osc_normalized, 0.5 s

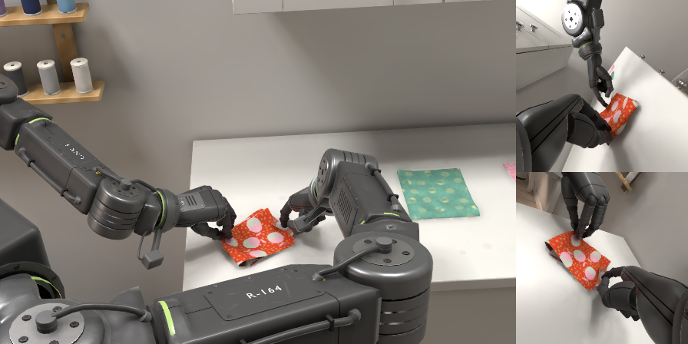R 586 -49 860, 8 -5 -100, 25 97 -3, 0, tips 27 66 79, 24 93 101, 5 34 54, -8 32 49, -18 32 45. L 498 51 873, 46 2 -89, -80 45 -40, 0, tips 12 -32 106, 18 -41 105, 5 -41 107, -11 -38 102, -23 -40 92. Camera -63 -586 1606, 57 57 -59, 68 -73 -4

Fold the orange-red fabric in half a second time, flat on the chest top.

[0.000, 0.001, 0.000, 0.000, 0.000, 0.000, 1.00, 0.000, 0.000, 0.000, 0.001, -0.006, 0.000, 0.000, 0.000, 0.000, 0.000, 0.000, 0.000, 0.000, 0.000, 0.000, 0.075, 0.002, 0.140, 0.080, -0.025, 0.015, 1.00, 0.000, 0.000, 0.000, 0.000, 0.000, 0.000, 0.000, 0.000, 0.000, 0.000, 0.000, 0.000, 0.000, 0.000, 0.000]
